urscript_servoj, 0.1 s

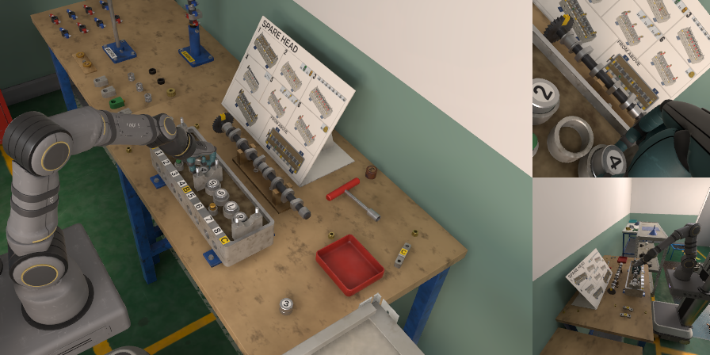R joints 13 9 34 120 -45 23 56, 483 125 113, 0 0 -100, 100 1 0, 15, tips 13 20 104, 13 57 105, 6 38 53. Torso joints 487. Base. Camera 67 -782 1101, 39 58 -72, 84 -54 2
servoj([0.2233, 0.1587, 0.5860, 2.0925, -0.7911, 0.3940, 0.9837])
rq_move(208)
set_thumb([0.013, 0.020, 0.104])
set_index([0.013, 0.057, 0.105])
set_middle([0.006, 0.038, 0.053])
set_torso([0.487])
set_base([0.000, 0.000, 0.0000])

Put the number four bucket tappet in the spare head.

servoj([0.2246, 0.1580, 0.5870, 2.0920, -0.7889, 0.3944, 0.9811])
rq_move(250)
set_thumb([0.013, 0.019, 0.104])
set_index([0.013, 0.058, 0.105])
set_middle([0.006, 0.037, 0.053])
set_base([0.000, 0.000, 0.0001])
